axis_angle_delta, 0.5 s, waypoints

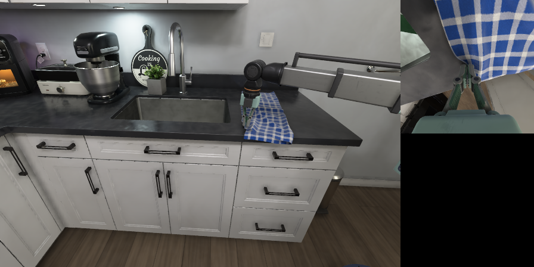R 414 639 945, 2 1 -100, -39 -92 -2, 2. Base. Camera -341 804 1314, 87 5 -50, 6 -100 1

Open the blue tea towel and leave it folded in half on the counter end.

position: -0.5 -0.2 1.1; rotation: -0.98 0.22 0.00 1.5; gripper: 0.0
base: 0.0 0.0 0.0
